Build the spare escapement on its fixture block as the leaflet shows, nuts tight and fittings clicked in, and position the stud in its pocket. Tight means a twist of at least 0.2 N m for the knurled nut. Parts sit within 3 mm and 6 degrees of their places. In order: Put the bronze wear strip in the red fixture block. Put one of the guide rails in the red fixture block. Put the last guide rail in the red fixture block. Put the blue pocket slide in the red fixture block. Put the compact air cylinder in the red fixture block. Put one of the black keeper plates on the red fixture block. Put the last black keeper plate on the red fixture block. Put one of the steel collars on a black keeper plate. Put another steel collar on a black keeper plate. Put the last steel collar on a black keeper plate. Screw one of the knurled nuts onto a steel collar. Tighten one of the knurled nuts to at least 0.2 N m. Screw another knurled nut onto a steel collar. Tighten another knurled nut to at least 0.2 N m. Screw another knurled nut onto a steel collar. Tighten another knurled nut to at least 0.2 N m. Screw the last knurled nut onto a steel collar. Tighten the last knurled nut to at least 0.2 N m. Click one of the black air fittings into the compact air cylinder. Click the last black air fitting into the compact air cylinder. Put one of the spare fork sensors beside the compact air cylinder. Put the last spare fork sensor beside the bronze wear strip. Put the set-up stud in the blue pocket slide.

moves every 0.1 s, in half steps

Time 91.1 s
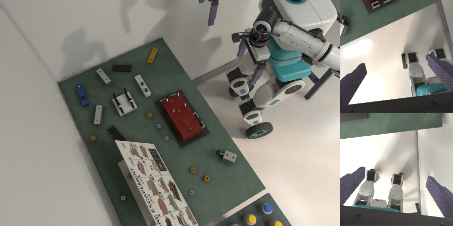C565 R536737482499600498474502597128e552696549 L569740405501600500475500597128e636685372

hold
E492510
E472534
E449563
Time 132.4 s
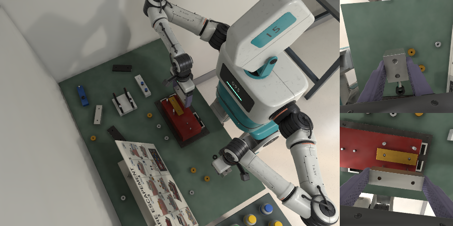C565 R507790405500600498450502587104e477717472 L549788316499600501417500445040e605723267

hold
R501500498
R501502496
R501502496
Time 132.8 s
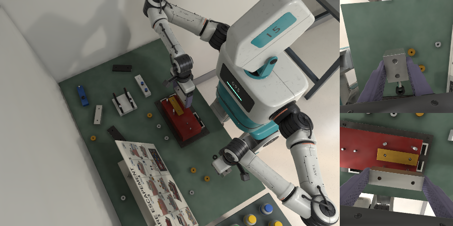C565 R508790405500600498450501587104e477717472 L549788316499600501417500445040e605723267

R503502497
R503504499
R502504501
R500504500
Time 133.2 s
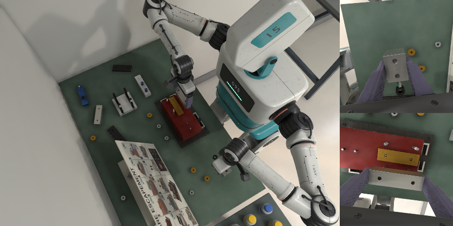C565 R508791405500600498450502587104e477717471 L549788316499600501417500445040e605723267

R501504498
R503504499
R503504499
hold
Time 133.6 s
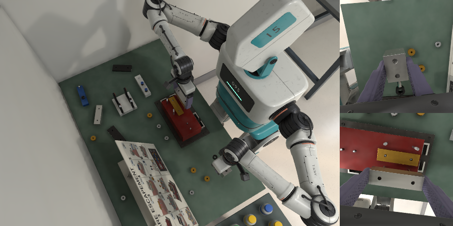C565 R508792405500600499450501587104e477718471 L549788316499600501417500445040e605723267

R503502499
hold
hold
hold
R503504499
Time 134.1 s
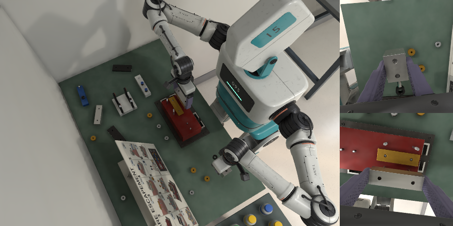C565 R508793405500600499451501587104e477718471 L549788316499600501417500445040e605723267

R501508498499500497500
R501512498
R500514500
R500516500
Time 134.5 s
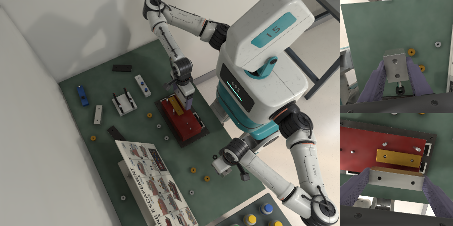C565 R508796405501600498451502587104e476719471 L549788316499600501417500445040e605723267

R501516498
R501516498
R501522498
R501528498
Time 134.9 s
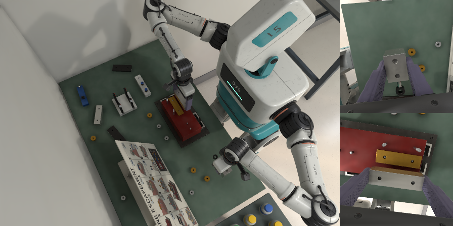C565 R508797405500600498451502587104e476720471 L549788316499600501417499445040e605723267

R500536500
R500544500
R501548498e494516492
R501522498
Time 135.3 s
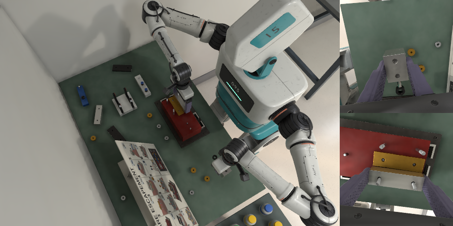C565 R508804405501600499451502587104e475723470 L549788316499600501417500445040e605723267

R503508499
R503506499
R501504498
hold
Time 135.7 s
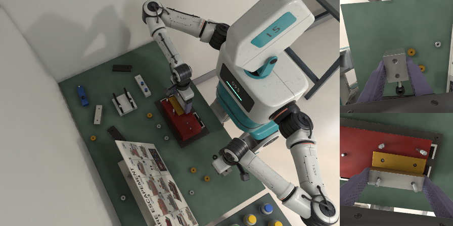C565 R508805405501600498451502587104e475724469 L549788316499600501417500445040e605723267

hold
hold
R501500498500500500524
hold
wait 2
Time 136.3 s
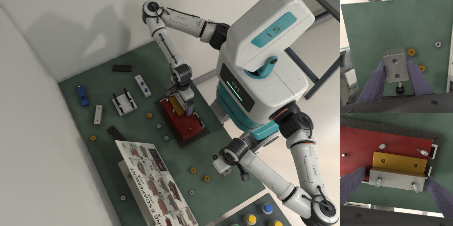C565 R508805404501600498450502587128e475724469 L549788316499600501417500445040e605723267

hold
hold
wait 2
R499478502
R499456502
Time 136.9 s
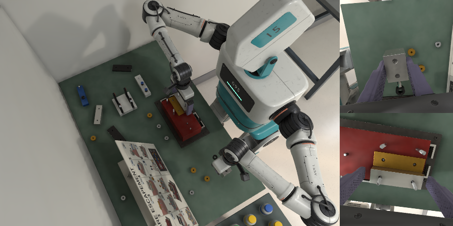C565 R508802405501600498451502587128e475723469 L549788316499600501417500445040e605723267

R497434501
R493422502500502500500
R474426501499504502500
R452440498499508504500
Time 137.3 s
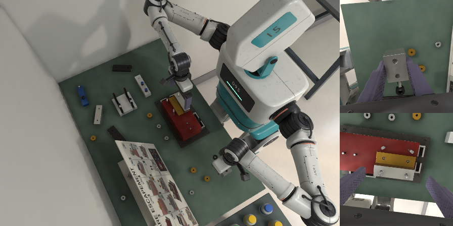C565 R504786405499600497452502588128e478717473 L549788316499600501417500445040e605723267

R432466495499510504500e510492519
R419492495499512504500
R414502497499514504500
R414504497498514506500
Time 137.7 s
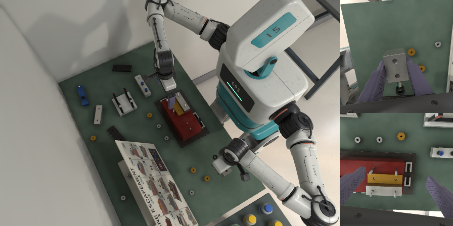C565 R486784403497600496461502592128e479718477 L549788316499600501417500445040e605723267

R414506497500512506500
R412506496500512506500
R410504496498514506500e498500495
R410504496497514508500
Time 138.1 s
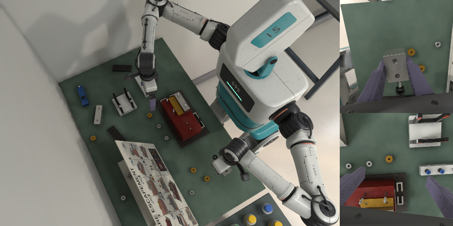C565 R467785402493600496471502596128e478719477 L549788316499600501417500445040e605723267

R411504494499512508500
R413506494500512506500
R413506494498512506500
R413504494497512508500
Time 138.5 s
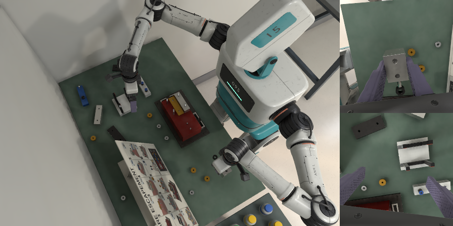C565 R447786401489599496480502598128e476721473 L549788316499600501417500445040e605723267

R413504494499514508500e491498471
R413504494499514508500
R410506496500512506500
R410512496498512506500
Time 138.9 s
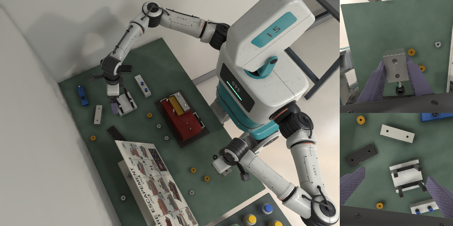C565 R428788400485599497489501599128e474721465 L549788316499600501417500445040e605723267

R418526492498512506500
R427540491500510506500
R436556488500508506500
R446566485501508504500e492528450
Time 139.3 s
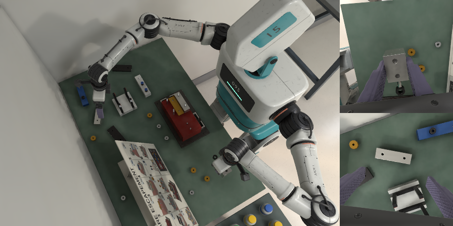C565 R413798398482598498497501600128e472727454 L549788316499600501417500445040e605723267

R454564486501506504500
R463554485499504504500
R472542488499504504500
R482528491
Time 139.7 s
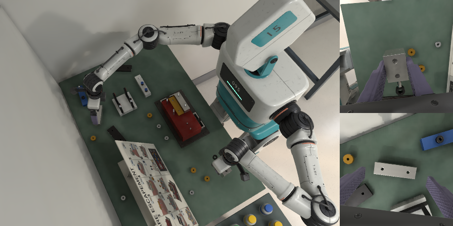C565 R405809395481598499501501600128e471733444 L549788316499600501417500445040e605722267

R491514495
hold
hold
hold
R497516501 Le500508500
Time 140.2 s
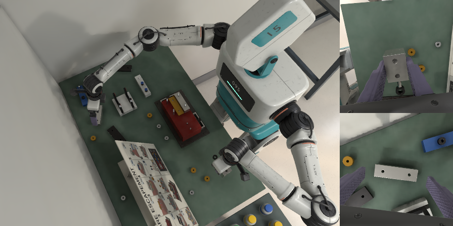C565 R405810395480598499501501600128e471734443 L549788316499600501417500445040e605722267

R496534499
R499542497
R499538497
R498540499
